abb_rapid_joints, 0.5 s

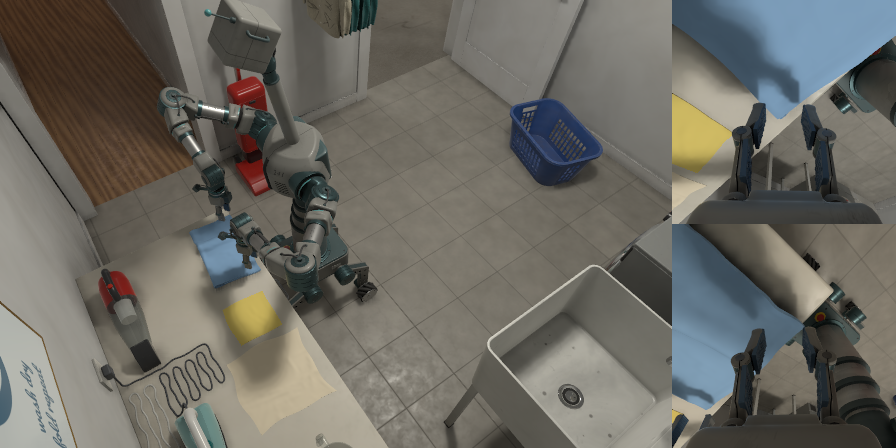R joints 130 27 -117 134 -78 64 -35, 336 -76 819, -1 0 -100, -74 -67 1, 42. L joints 123 52 -112 140 95 -77 35, 344 180 816, 0 0 -100, -77 -64 0, 41. Torso joints 205. Base. Camera 596 1156 2310, -32 -51 -80, -85 53 0
T_ROB_R: MoveAbsJ [130.2,27.2,-116.8,133.8,-78.1,63.8,-34.7], vmax, fine, tool0;
T_ROB_R: g_MoveTo 41.7;
T_ROB_L: MoveAbsJ [123.0,51.7,-112.5,139.7,95.1,-76.6,34.5], vmax, fine, tool0;
T_ROB_L: g_MoveTo 40.5;
Set_torso [204.8];
Set_base [0.0,0.0,0.0];

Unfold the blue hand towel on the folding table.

T_ROB_R: MoveAbsJ [131.6,23.6,-118.0,133.4,-77.7,61.3,-12.3], vmax, fine, tool0;
T_ROB_L: MoveAbsJ [121.7,50.1,-111.4,140.2,94.0,-76.6,15.6], vmax, fine, tool0;
Set_torso [203.2];
Set_base [0.1,0.0,0.0];
